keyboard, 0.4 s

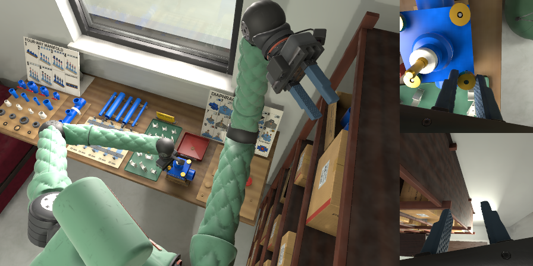R 215 391 314, 41 13 -90, 19 -98 -5, 40. L -152 1353 664, 0 100 0, -64 0 -77, 23. Base. Camera 1482, 1 84 55, 100 -1 0

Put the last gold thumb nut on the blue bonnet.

L> f11 x8
